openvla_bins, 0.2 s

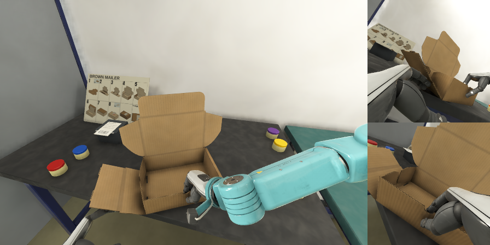R 14 233 462, -28 79 54, -24 -60 76, 0, tips 15 41 123, 20 53 125, 3 53 125. L -188 298 422, 96 4 28, 15 77 -62, 72, tips 15 -3 124, 20 -89 126, 4 -91 125. Base. Head -6 31. Camera 1307, 0 -85 -52

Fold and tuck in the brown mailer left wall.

128 128 128 128 128 128 0 128 128 128 128 128 128 128 128 128 132 118 128 150 128 148 194 128 128 128 129 127 127 128 128 128 128 128 128 128 128
